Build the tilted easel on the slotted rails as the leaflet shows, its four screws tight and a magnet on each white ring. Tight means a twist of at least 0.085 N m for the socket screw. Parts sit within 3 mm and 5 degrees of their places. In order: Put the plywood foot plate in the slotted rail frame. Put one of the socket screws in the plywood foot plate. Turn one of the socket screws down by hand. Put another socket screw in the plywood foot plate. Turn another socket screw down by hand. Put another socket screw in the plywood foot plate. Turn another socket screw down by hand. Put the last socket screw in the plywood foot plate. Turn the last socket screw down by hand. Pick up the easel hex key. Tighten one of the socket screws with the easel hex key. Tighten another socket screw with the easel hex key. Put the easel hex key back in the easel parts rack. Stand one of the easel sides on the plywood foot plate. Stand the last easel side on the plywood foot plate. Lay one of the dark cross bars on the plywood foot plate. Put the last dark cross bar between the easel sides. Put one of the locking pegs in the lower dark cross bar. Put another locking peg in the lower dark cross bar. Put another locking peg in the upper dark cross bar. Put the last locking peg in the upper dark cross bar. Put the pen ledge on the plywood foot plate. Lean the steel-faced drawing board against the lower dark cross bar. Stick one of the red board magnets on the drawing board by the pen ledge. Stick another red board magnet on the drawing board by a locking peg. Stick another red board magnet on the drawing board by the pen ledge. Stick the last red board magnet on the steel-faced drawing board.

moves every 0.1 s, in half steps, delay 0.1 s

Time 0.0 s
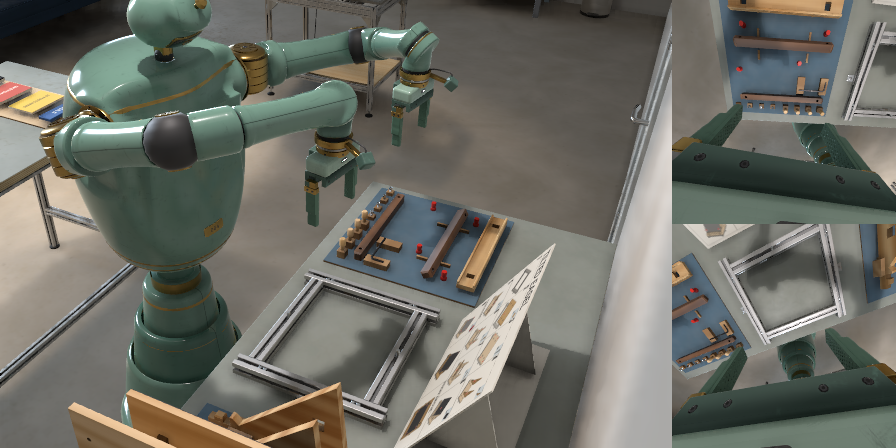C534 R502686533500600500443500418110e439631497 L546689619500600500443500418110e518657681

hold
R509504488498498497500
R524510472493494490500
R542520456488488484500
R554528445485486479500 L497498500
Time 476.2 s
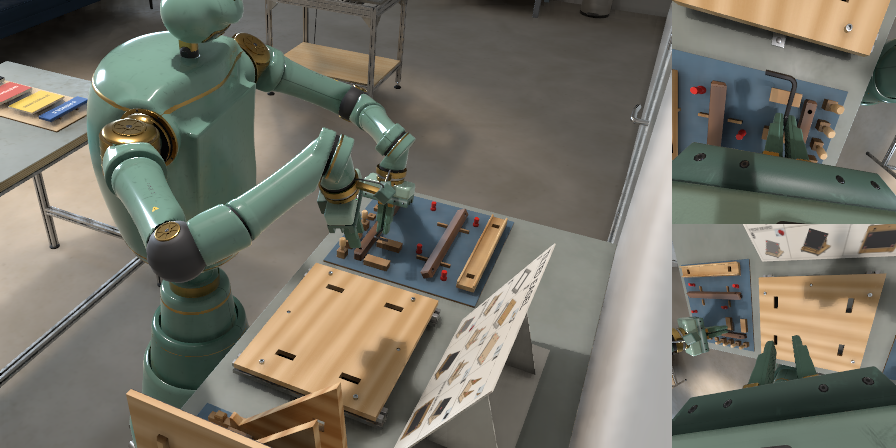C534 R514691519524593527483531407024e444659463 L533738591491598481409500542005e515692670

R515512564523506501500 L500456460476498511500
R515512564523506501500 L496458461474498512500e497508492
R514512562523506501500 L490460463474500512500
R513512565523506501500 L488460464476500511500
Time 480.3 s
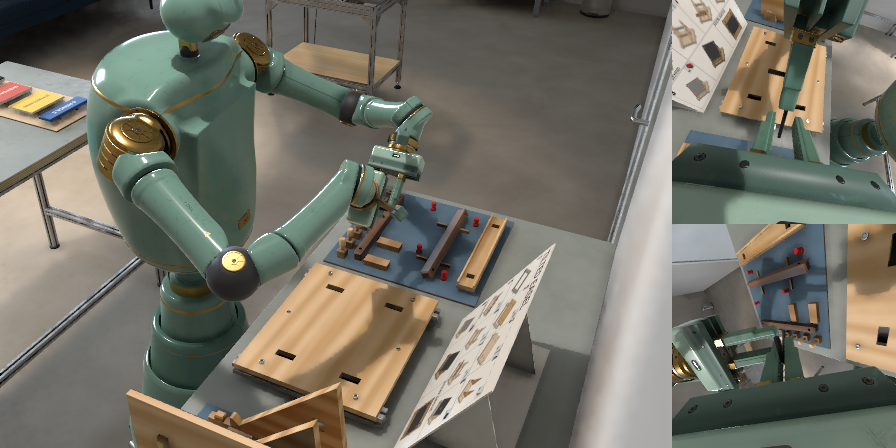C534 R528708567529571565470571436005e461684481 L529708572470570435409500542024e514694667

L513486550503500498500
L509496553504500499500
L509502556504500499500e487494537
L508504558506500498500
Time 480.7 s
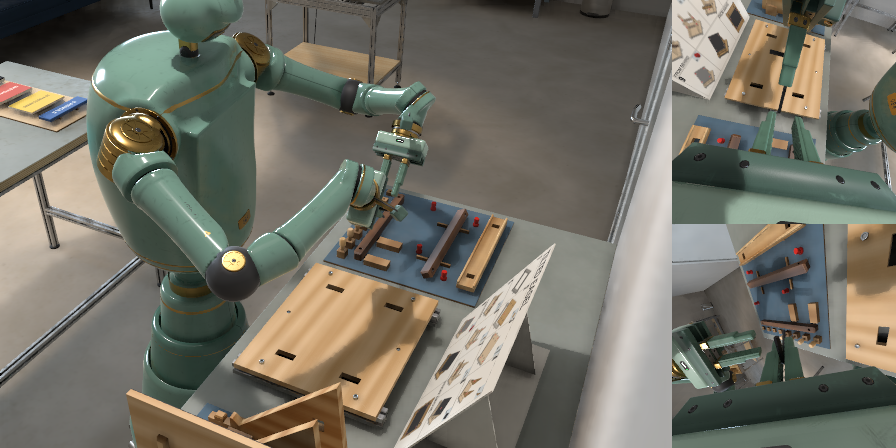C534 R528708567529571565470571436005e461684481 L532706582471572437409500541024e514690675

L508504558506500498500
L508504558505500496500
L508504558505502496500
L509504553506502498500
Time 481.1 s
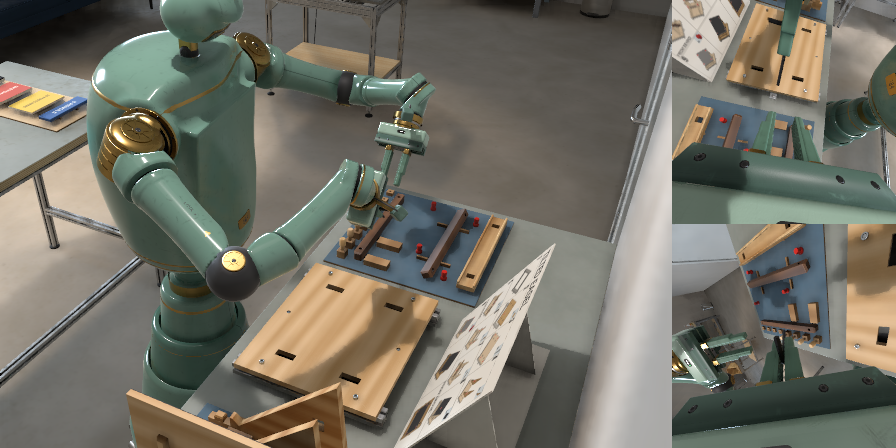C534 R528708567529571565470571436005e461684481 L534707595473575439409501541024e510688684

L505502534
hold
R499500498
L499500498
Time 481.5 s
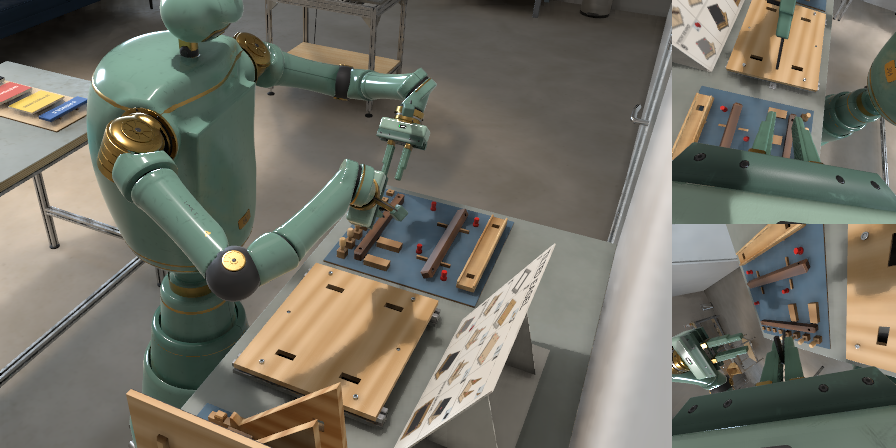C534 R528708567529571564470571436005e461684481 L535707601473576441409500542024e508686688

hold
hold
R502504496494494499500
R507508492490486497500
R510510490485478496500
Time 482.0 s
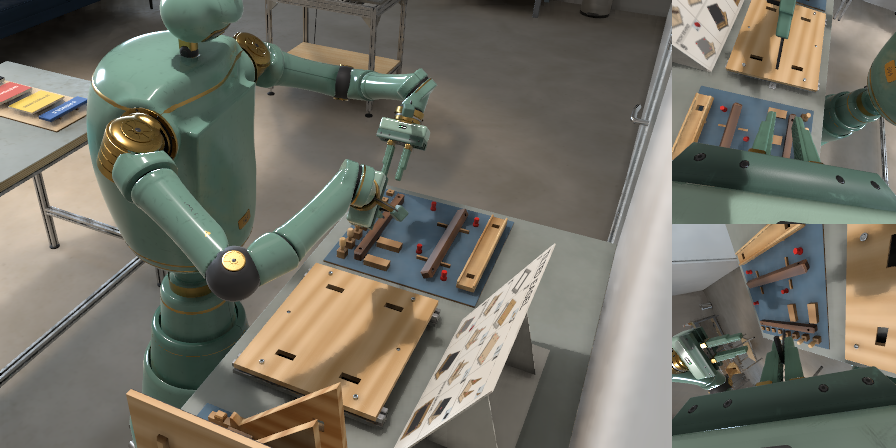C534 R528708567529571564471570435005e461684481 L535708601473576441409500542024e509686688

R512514486482474496500
R514518485480474497500
R514518485480474497500
R514518485480474497500
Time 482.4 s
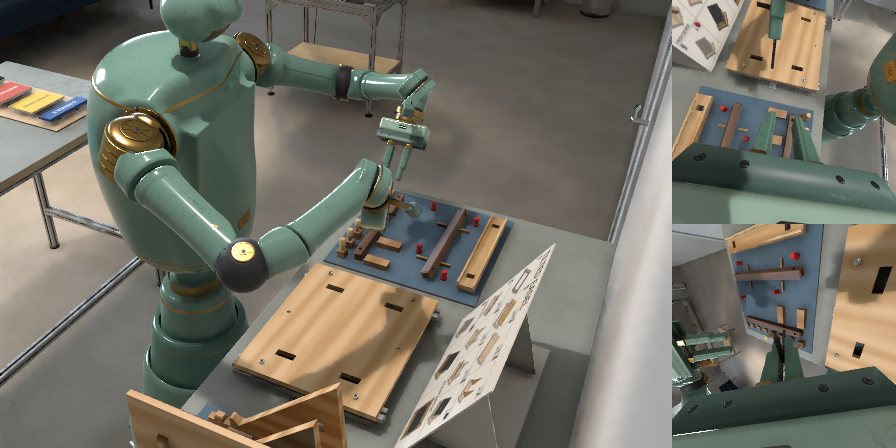C534 R530712564519578559486562423005e466681485 L535708601473576441409500542024e509686688

R515516484481474494500
R515516484481474494500
R514516485480472497500
R514516485480472497500
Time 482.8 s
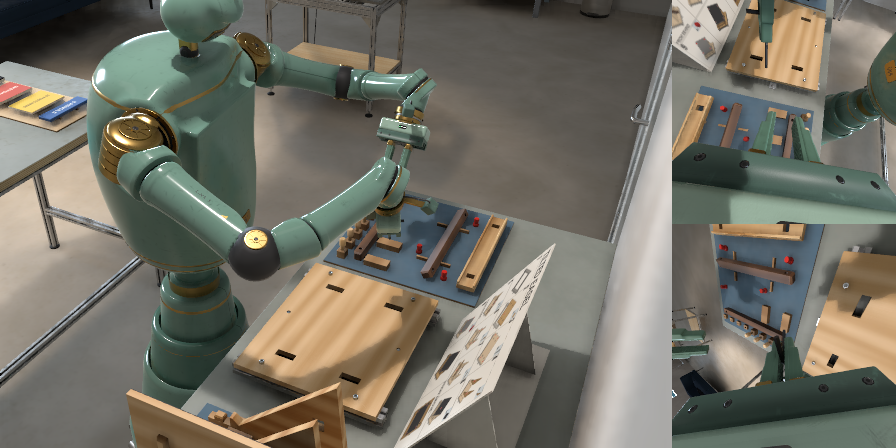C534 R534716560510586550504550414005e470679489 L535708601473576441409500542024e509686688

R515516484479474495500
R514516482479474495500
R514514482479474495500
R515514484481474494500
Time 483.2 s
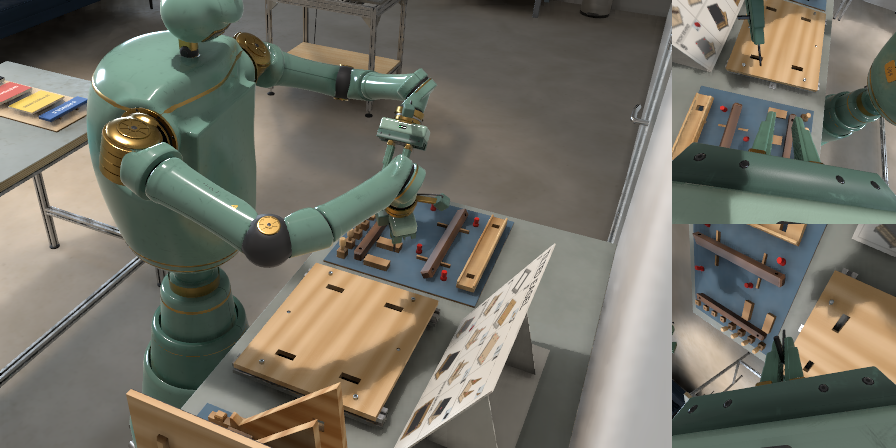C534 R537719556503592539523537410005e475676495 L535708601473576441409500542024e509686688

R515514484481474494500
R517514482480474497500
R518514481480474497500
R518514481479472495500
